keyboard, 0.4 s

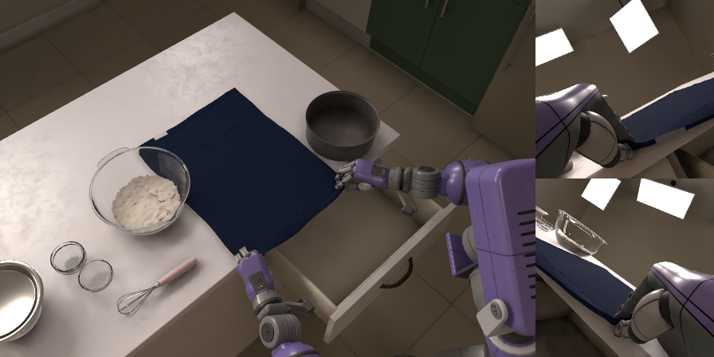R 200 1135 763, -59 78 18, -74 -62 27, 0, tips 15 40 125, 21 51 126, 4 52 126, -12 48 122. L -39 1134 550, -22 69 69, 36 71 -60, 0, tips 12 -39 124, 19 -51 126, 3 -52 127, -12 -48 122. Camera 2047, 0 82 57, 100 0 0

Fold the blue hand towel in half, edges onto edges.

R> a1 r30 s1 k2 q1 l4 L> d10 r30 s9 q2 l1
